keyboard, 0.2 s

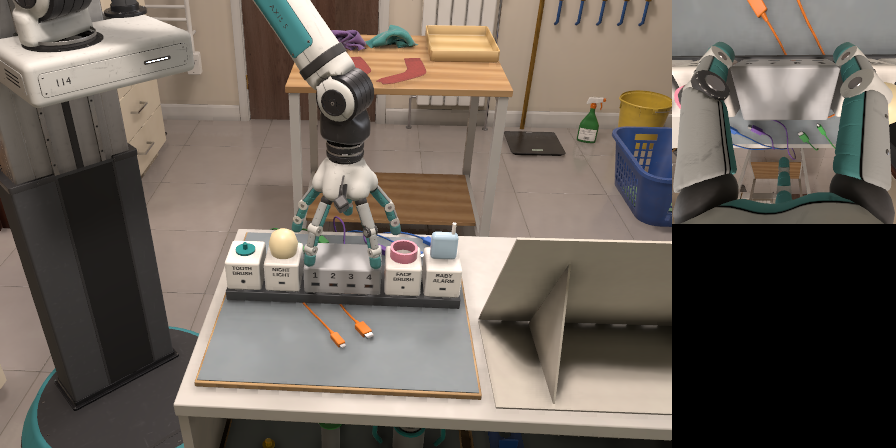R 13 593 917, 0 100 0, -53 0 85, 158, tips 0 -90 147, 85 -28 146, 53 73 147, -53 73 147, -86 -28 146. Base. Camera 1560, 0 53 85, 100 0 0

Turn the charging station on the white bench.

> d1 f18
